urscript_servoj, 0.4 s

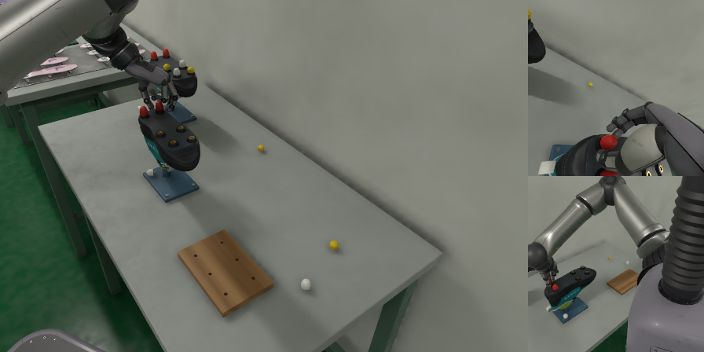R joints 129 38 41 115 81 84 -46, 475 -199 185, 0 0 -100, 39 -92 0, 25, tips 12 20 104, 20 58 106, 5 58 105, -8 33 56. Torso joints 778. Base. Camera -194 -743 619, 73 31 -61, 40 -92 2
servoj([2.2553, 0.6660, 0.7158, 2.0003, 1.4216, 1.4575, -0.7988])
rq_move(175)
set_thumb([0.012, 0.020, 0.104])
set_index([0.020, 0.058, 0.106])
set_middle([0.005, 0.058, 0.105])
set_ring([-0.008, 0.033, 0.056])
set_torso([0.778])
set_base([0.000, 0.000, 0.0000])

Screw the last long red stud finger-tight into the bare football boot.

servoj([2.4121, 0.9393, 0.5730, 2.2123, 1.0719, 1.0738, -1.4357])
rq_move(207)
set_thumb([0.012, 0.025, 0.104])
set_index([0.020, 0.052, 0.106])
set_middle([0.005, 0.053, 0.105])
set_base([0.000, 0.000, 0.0003])
